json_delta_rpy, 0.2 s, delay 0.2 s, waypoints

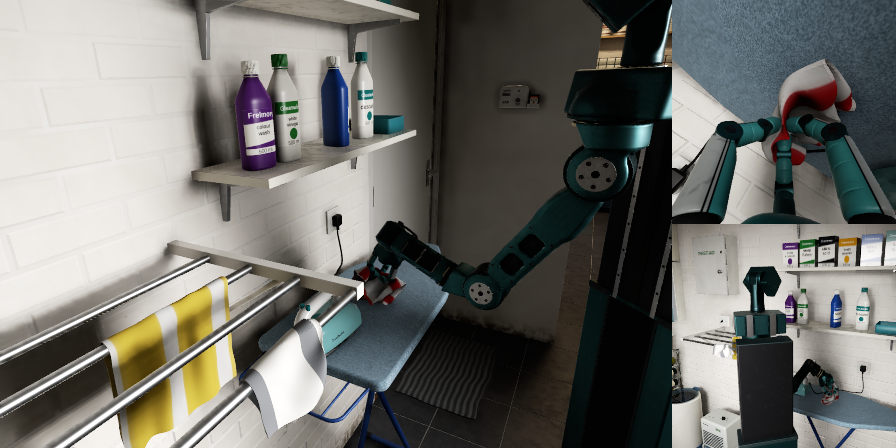R 326 -497 954, 13 -48 -87, 76 61 -22, 5, tips 0 -12 150, 10 6 150, -7 4 150. Camera 736 624 1533, -23 -92 -33, -97 25 -4

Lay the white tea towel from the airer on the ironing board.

{"arm": {"position": {"x": -51.3, "y": -49.8, "z": -39.6}, "rotation": {"roll": -0.1, "pitch": 0.0, "yaw": 0.0}, "grip": 0.00, "thumb": {"thumb_x": 0.0, "thumb_y": 10.5, "thumb_z": -5.4}, "index": {"index_x": -16.2, "index_y": -9.2, "index_z": -10.6}, "middle": {"middle_x": 14.1, "middle_y": -8.0, "middle_z": -9.7}}}
